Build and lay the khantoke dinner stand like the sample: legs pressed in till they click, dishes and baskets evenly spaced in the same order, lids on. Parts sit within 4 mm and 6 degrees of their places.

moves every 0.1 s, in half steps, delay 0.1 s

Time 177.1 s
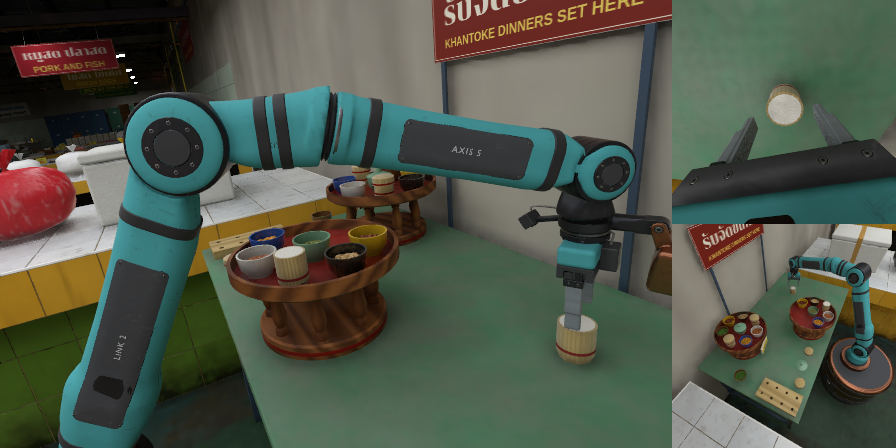C518 R585594388500600500565500576079

hold
hold
hold
R497496503
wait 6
R497506503
R497518503500502500500
R497540503
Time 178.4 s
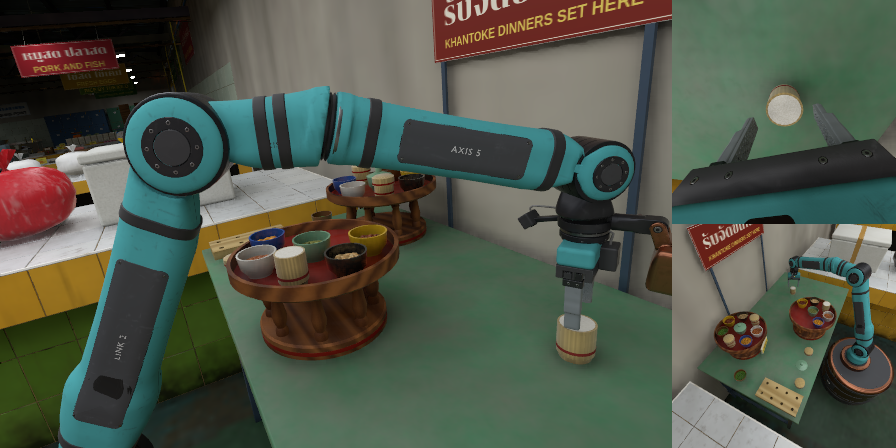C518 R585594388500600500565500576079

R498552501
R498550501
R498536501499500498500
hold
R496506501499500498460
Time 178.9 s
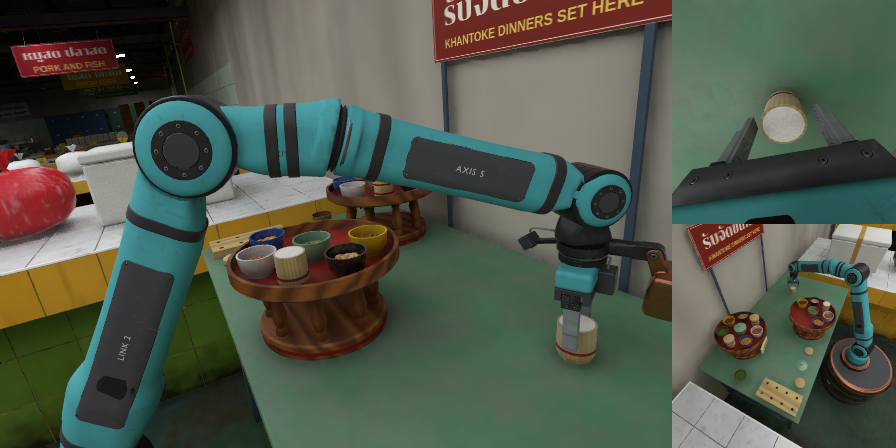C518 R585604388500600500566500575079

R497500500500500500460
R497498500500500500460
R498496501500500500460
R498496501500500500490
R498496501500500500490
R497496500500500500490
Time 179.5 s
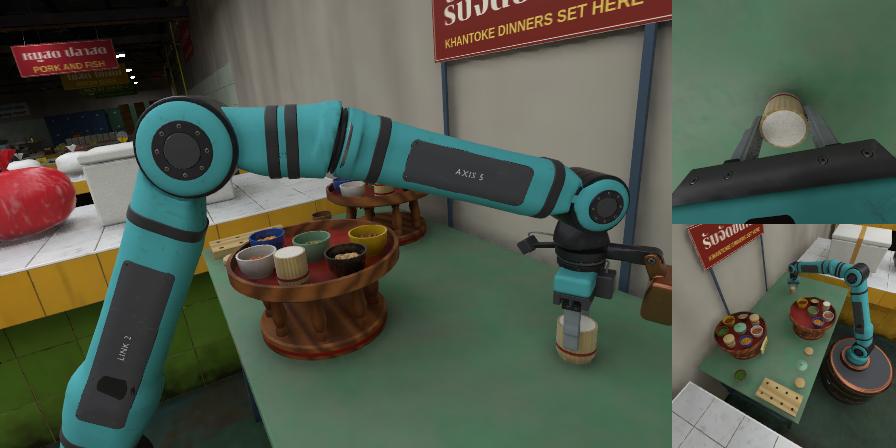C518 R585605388500600500566500575055

hold
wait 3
R497476503
R497452503
R491424505
R484404508
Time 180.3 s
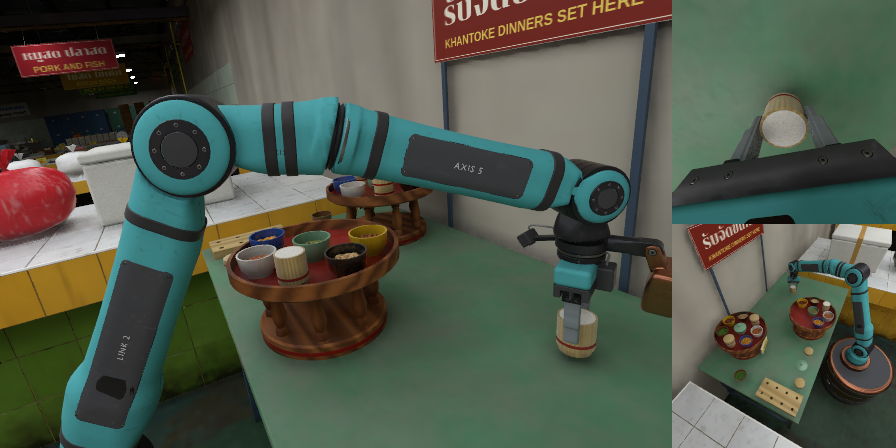C518 R584599389500600500566500575055

R470382520
R453368531
R433364545
R415374558
R400392567
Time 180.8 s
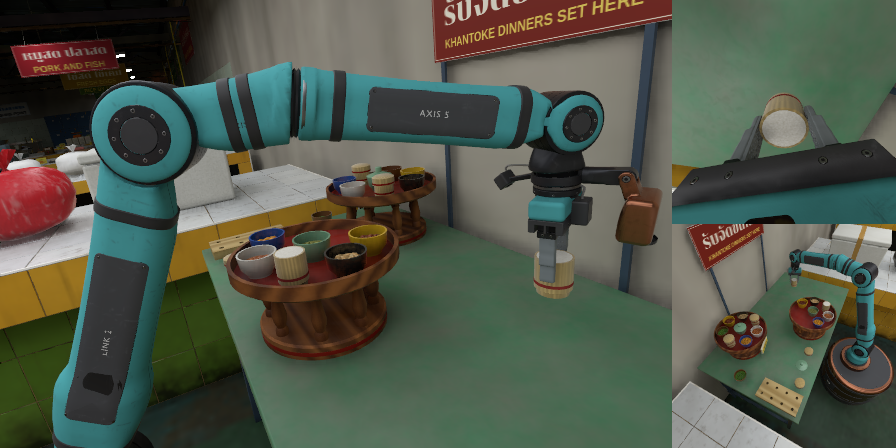C518 R575574395500600499566500575055

R391408575
R382424580
R377436584
R371448586
R370458590
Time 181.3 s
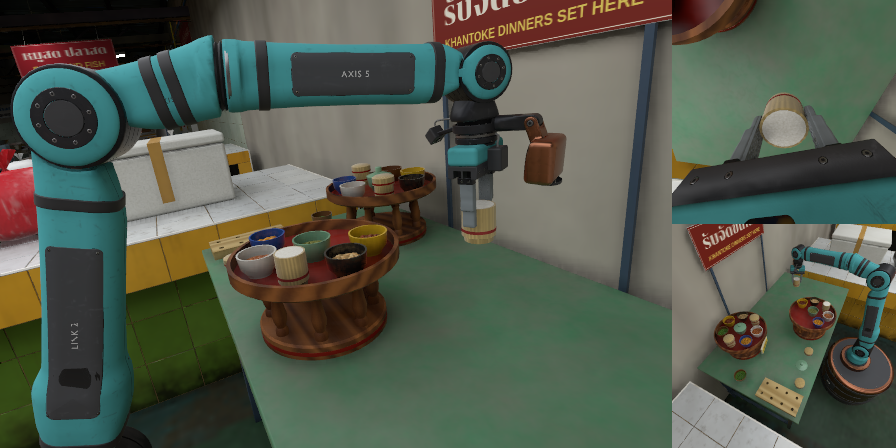C518 R551556412500600499566500575055

R367468590
R365476591
R365482591
R365486591
R365488591
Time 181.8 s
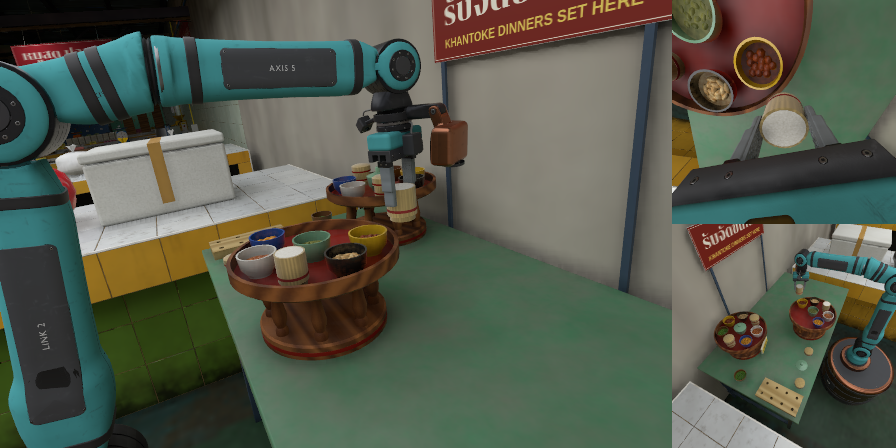C518 R521550432500600499566500575055

R365490591
R365494591
R367498590
R371510589
R377528584
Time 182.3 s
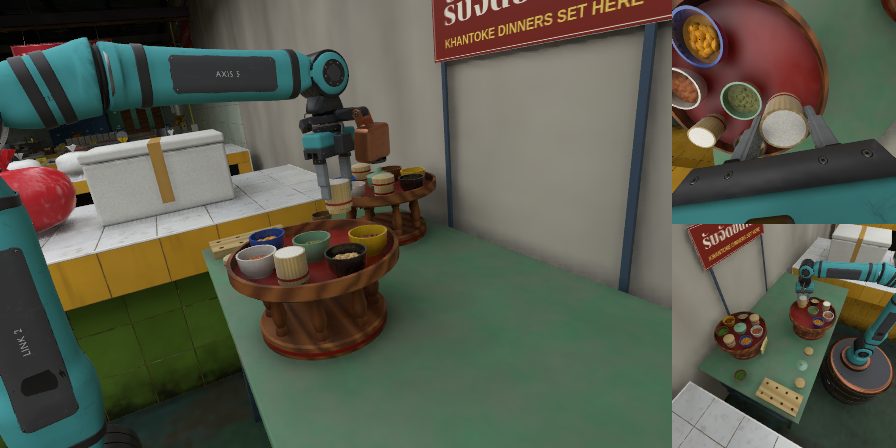C518 R489549454501600499566500575055

R399550569
R424568550
R456566529
R479552512
R493530504
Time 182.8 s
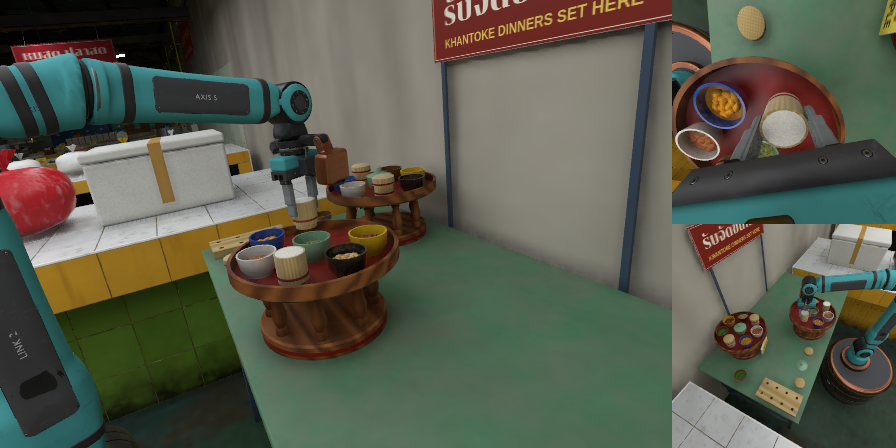C518 R474561465500600499566501575055

hold
hold
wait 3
R500498497
hold
R499498496
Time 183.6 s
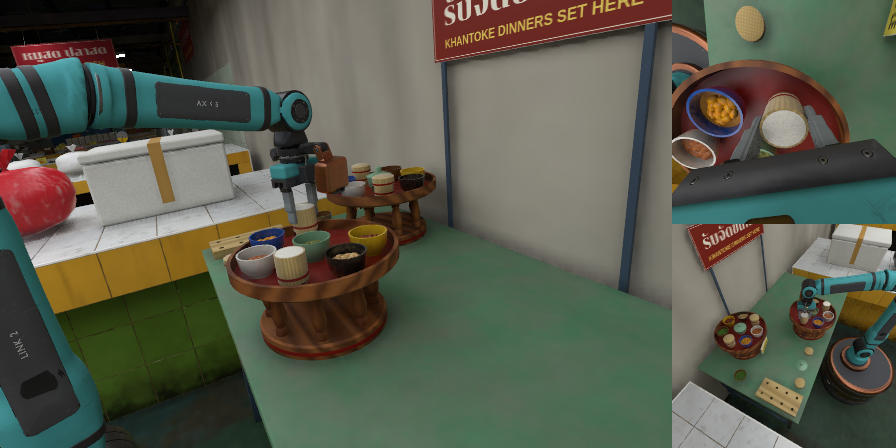C518 R474564465500600500566500575055

hold
hold
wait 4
R500506500
R498514501502500499500
R498520501
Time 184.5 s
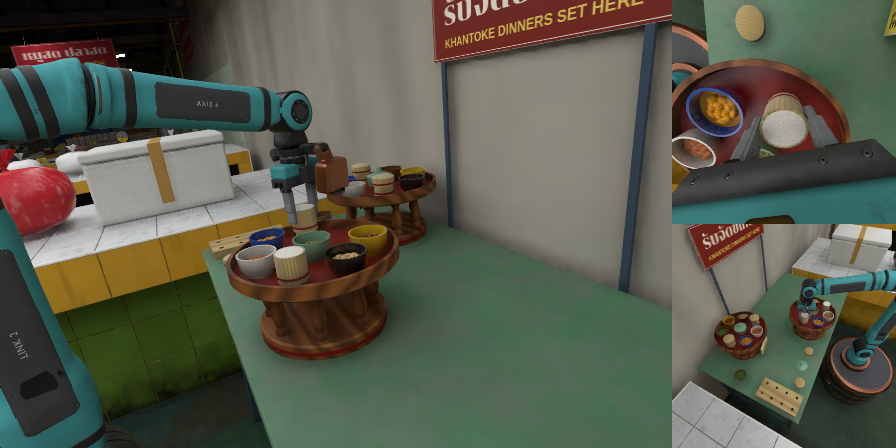C518 R474565465500600500566500575055

R497518500
R499512498
R499506498500500500514
R499500498500500500511
hold
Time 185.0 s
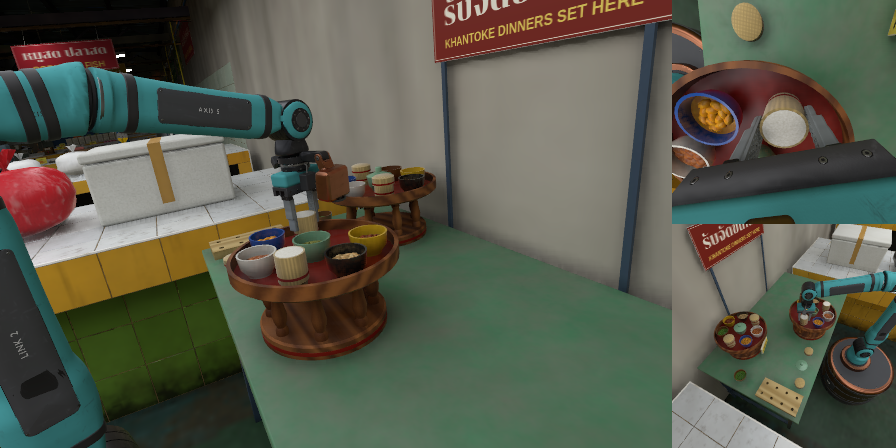C518 R473568465500600500566500575070

hold
hold
hold
R499482498
R499464498
R500434500
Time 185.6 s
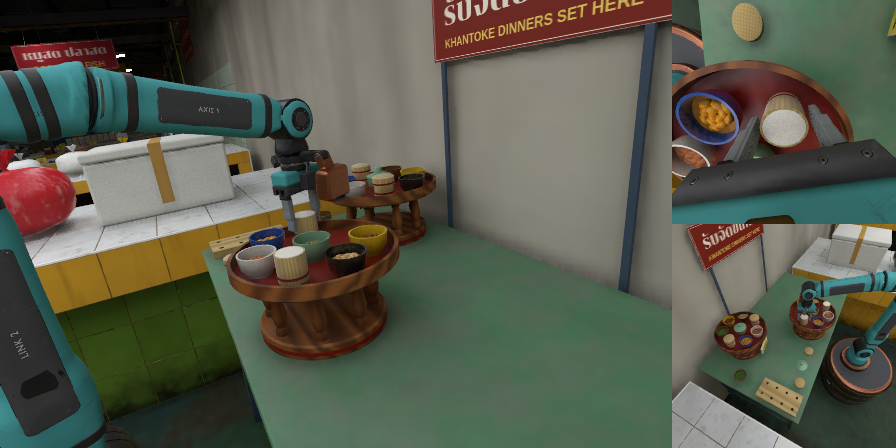C518 R473566465500600500566500575066

R499412508500498500532
R499412530500490500500
R499426561500482500500
R499456602500472500500
R498482635500462500500
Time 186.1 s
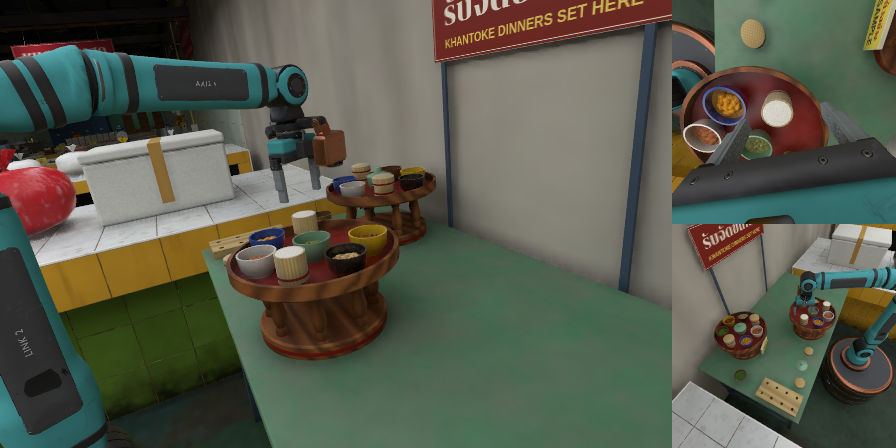C518 R474549475501600500558500581098

R499500655500456500500
R498508663500454500500
R499512665501454502500
R498512666501454502500
R498512663501454502500
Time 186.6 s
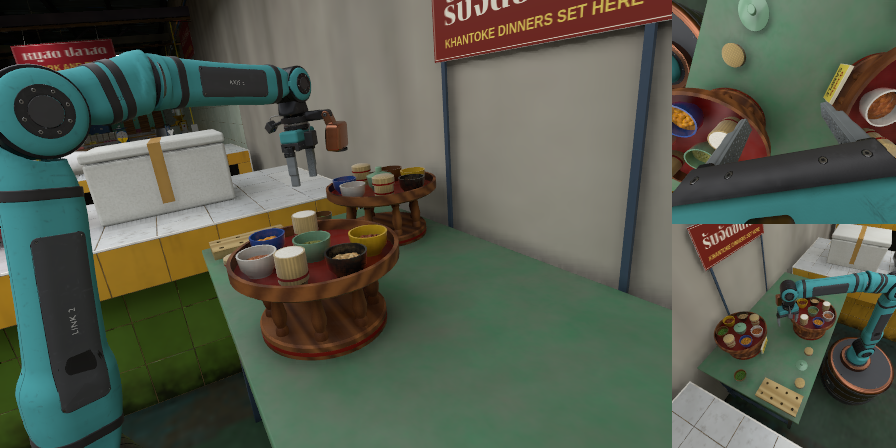C518 R474551510500600499527501596098

R496512664503454500500
R498512663503454500500
R499512665503454500500
R499512665503454500500
R499512665501454502500
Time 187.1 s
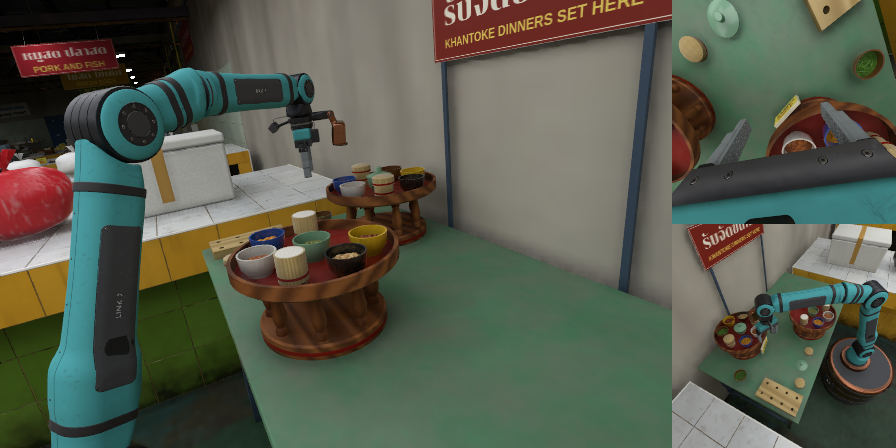C518 R473553544500600500495500600098

R499512665501454502500
R499514662500454500500
R499516652502456499500
R499524639503460500500
R498552616503466500500
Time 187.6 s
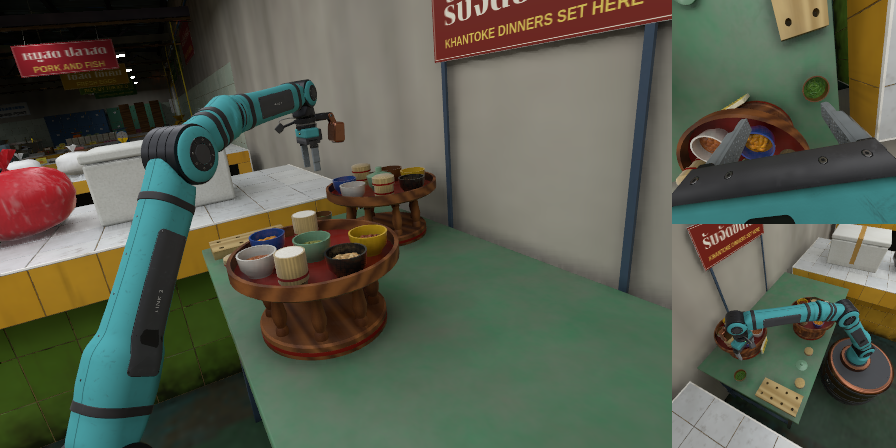C518 R473557583501600500458501591098

R498586595501474502500
R499620568500480500500
R500640547500486500500
R499640527
R499624514503496500500
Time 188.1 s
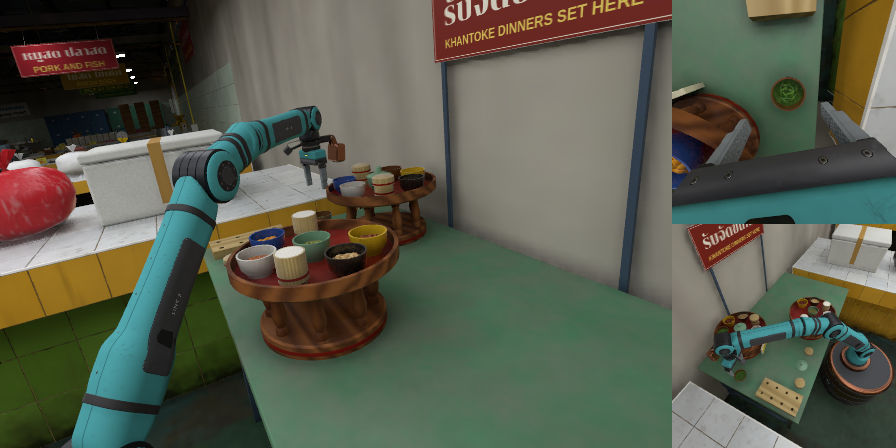C518 R473583598500600499445501583098

R499596506
R499566498
R499536498
hold
hold
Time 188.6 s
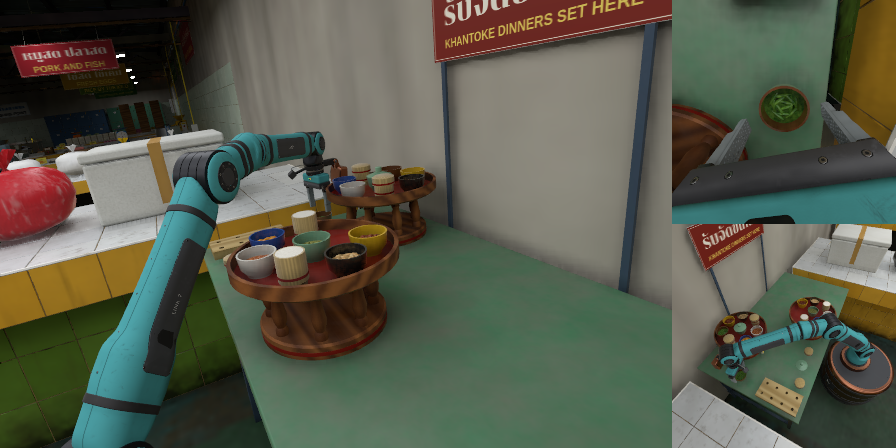C518 R473598599500600500444500583098

hold
hold
hold
hold
R500494497
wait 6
R500504497
R500514497
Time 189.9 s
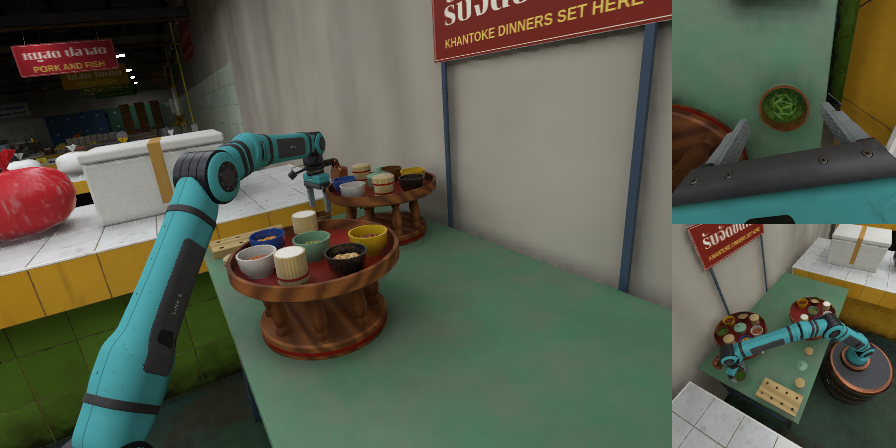C518 R473598599500600500444500583098

R500532497
R497542497
R497540497
R499528498500500500500
R500514497
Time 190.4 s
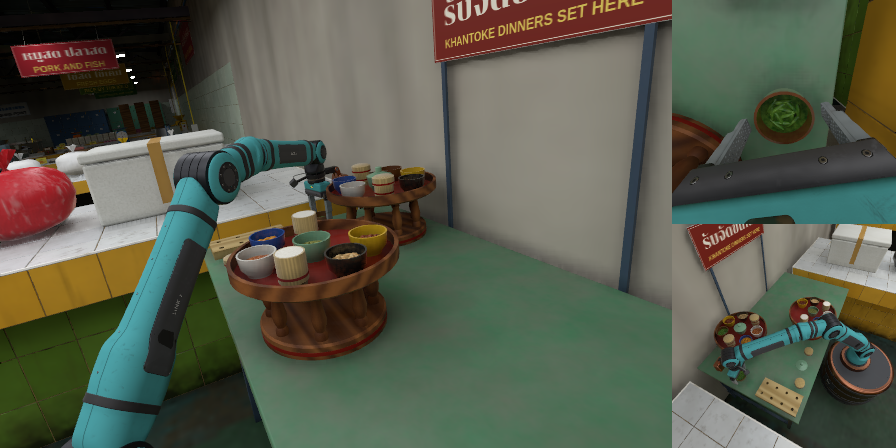C518 R473606599500600500444500583098

R500504497500500500460
R500496497500500500460
R499494498500500500460
R499496498500500500460
R499496498500500500490
R499494498500500500490
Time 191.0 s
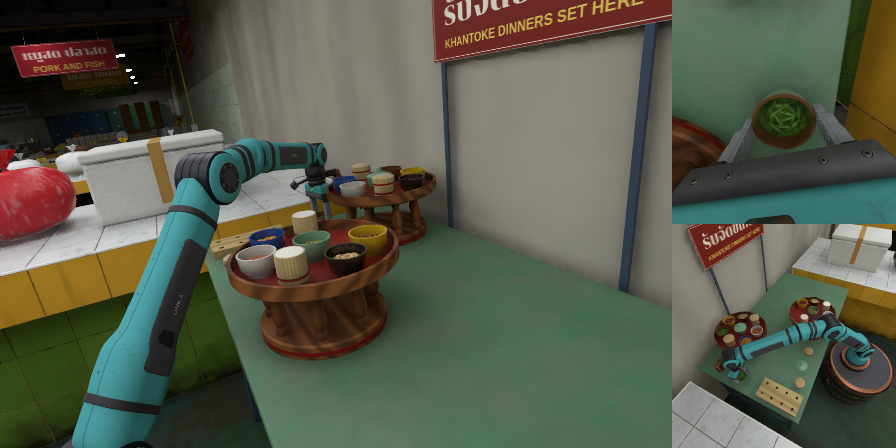C518 R473607599500600500444500583077

R499494498500500500490
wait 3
R500496497
hold
hold
R499472496
R499448496
R499418493
R501400492
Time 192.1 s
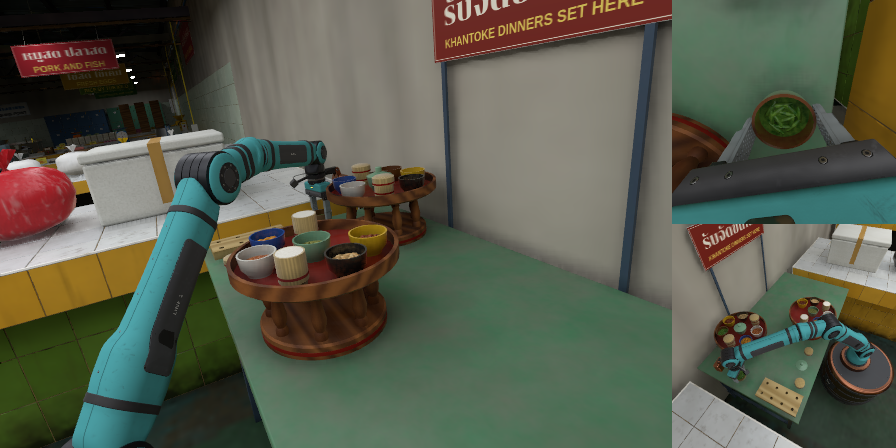C518 R473604599500600500444500583077

R501376486
R503356479500498500500
R505342465
R507340452500498500500
R510348434500496500500
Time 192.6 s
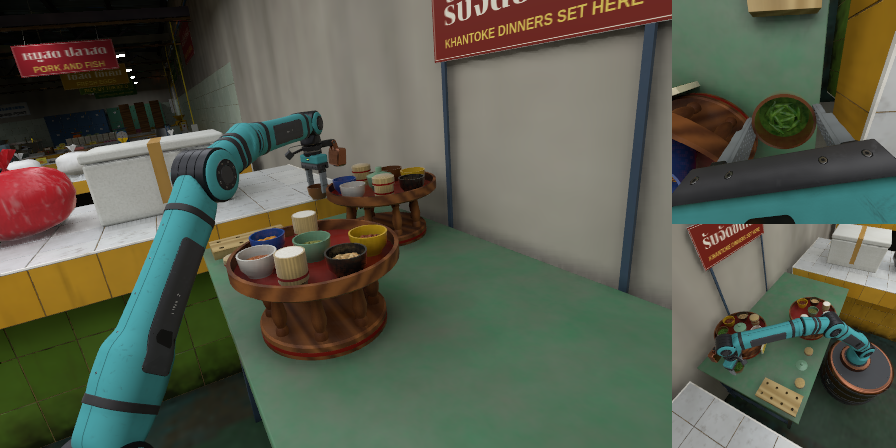C518 R474573595500600500443500582077

R512360414
R517382392500494500500
R520404371500494500500
R523432353500492500500
R526456343500492500500
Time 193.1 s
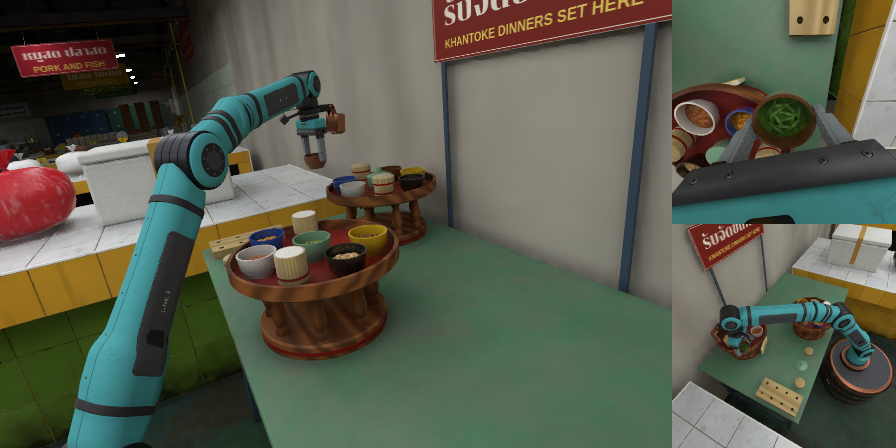C518 R477548576500600500441500580077

R525472339500492500500
R526480338500492500500
R526482338499492498500
R526482338499490498500
R526482338499490498500
